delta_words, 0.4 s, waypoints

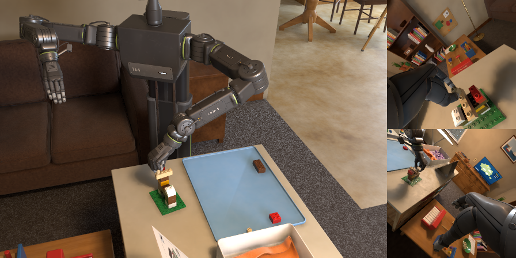R -472 697 1228, 0 100 0, 38 0 -93, 81, tips 13 -10 103, 18 89 104, 3 90 105, -11 90 102, -24 88 86. L -117 910 1062, -1 100 0, 89 1 45, 3, tips 13 -28 104, 13 -50 105, 5 -37 57, -8 -33 51, -17 -32 45. Base. Camera 1054, 1 57 82, 100 -1 0

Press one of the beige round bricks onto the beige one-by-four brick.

R right 0t500500500i500500500m500500500r500500500 L left 1 down 1 near 3 close 3t501487496i502513495m500500500r500500500l501500500 B500500500
